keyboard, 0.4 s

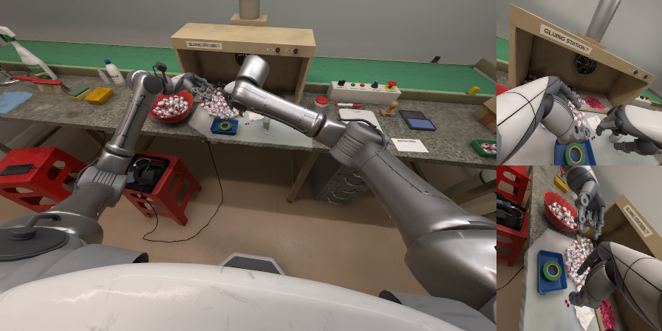R -52 426 591, 10 98 20, -69 -7 72, 24, tips 14 23 134, 16 78 135, 7 47 80, -11 43 71. L -154 372 628, 86 52 -4, -5 0 -100, 28, tips 14 -20 134, 16 -82 136, 7 -47 80, -11 -44 72. Camera 1293, 0 81 58, 100 0 0

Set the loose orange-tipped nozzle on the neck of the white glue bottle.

R> d30 s4 e27 j3 x5 thumb 1 8 -1 index 0 -5 -1 middle -1 0 0 L> d41 f7 s1 k1 x1
